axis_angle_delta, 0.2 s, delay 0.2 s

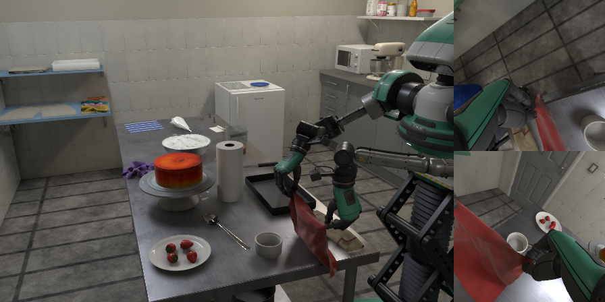R 558 -50 1010, -3 17 -98, 98 21 0, 0, tips 15 39 125, 20 52 126, 4 51 127, -13 47 122, -28 49 109. L 549 165 1008, 7 -57 -82, 18 -80 57, 0, tips 16 -42 125, 22 -51 126, 3 -48 125, -13 -47 121, -27 -49 109. Base. Camera 1152 1011 1594, -31 -89 -34, -94 33 -1

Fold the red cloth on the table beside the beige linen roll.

right position: 1.3 0.0 -1.4; rotation: 0.33 -0.93 -0.16 0.1; thumb: 0.3 2.0 -0.7; index: 0.0 -1.3 -0.5; middle: 0.1 -0.9 -0.5; ring: 0.0 0.0 0.0; little: 0.0 0.0 0.0
left position: 1.5 0.0 -1.5; rotation: 0.35 -0.74 0.57 0.2; gripper: 0.0; thumb: 0.1 -1.8 -0.7; index: -0.2 1.4 -0.6; middle: 0.1 0.5 -0.2; ring: 0.0 0.0 0.0; little: 0.0 0.0 0.0
base: 0.0 0.0 0.0
